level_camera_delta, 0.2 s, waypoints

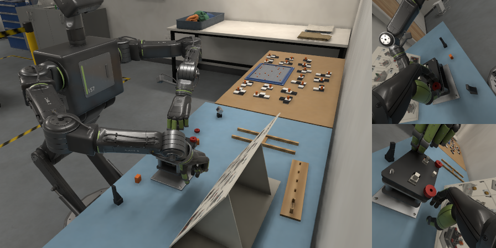R 6 615 722, 0 100 0, 58 0 81, 29, tips 15 25 125, 24 69 126, 6 69 126, -10 40 66, -21 39 60. L -46 542 887, 1 100 0, 30 0 95, 17, tips 17 -32 124, 24 -64 125, 6 -63 125, -10 -40 60, -21 -40 54. Base. Camera 673, -1 50 87, 100 2 0

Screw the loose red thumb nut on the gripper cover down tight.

R500500500t500500500i500500500m500500500r500500500l499500500 L501500501500531500484t499483494i498512496m499509496r500499497l500500498 B500500500
